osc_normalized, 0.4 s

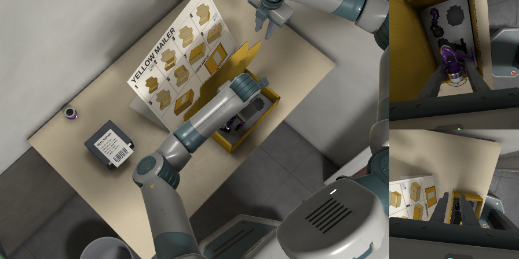R 642 -392 1077, -1 1 -100, -98 -20 0, 30. L 511 -170 941, 11 6 -99, -99 -11 -12, 58. Base. Camera 140 200 2368, 26 -17 -95, -57 -82 -1

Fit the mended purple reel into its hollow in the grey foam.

[0.000, 0.000, 0.000, 0.000, 0.000, 0.000, 0.53, 0.038, -0.034, -0.083, -0.005, -0.015, 0.119, 0.25, 0.000, 0.000, 0.000]
